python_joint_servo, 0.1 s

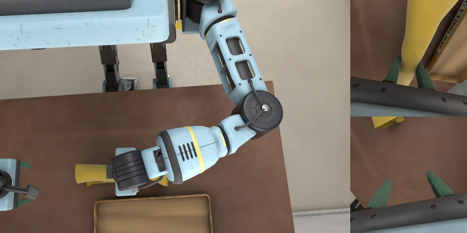R joints 137 45 -91 99 -78 98 -35, 523 -236 121, 0 0 -100, 100 -1 0, 77. L joints 125 21 -82 95 97 -85 -16, 507 8 80, 0 -26 -97, 100 -1 0, 32. Torso joints 331. Base. Camera 527 155 893, -20 1 -98, 5 100 0
right.servo_j([2.399, 0.787, -1.587, 1.733, -1.359, 1.713, -0.605])
right.gripper.move(0.077)
left.servo_j([2.179, 0.373, -1.428, 1.665, 1.701, -1.475, -0.277])
left.gripper.move(0.032)
torso.move(0.331)
base.move(0.000, 0.000, 0.000)

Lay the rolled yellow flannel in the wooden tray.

right.servo_j([2.399, 0.787, -1.587, 1.734, -1.359, 1.713, -0.604])
left.servo_j([2.170, 0.420, -1.415, 1.614, 1.708, -1.497, -0.372])
left.gripper.move(0.022)
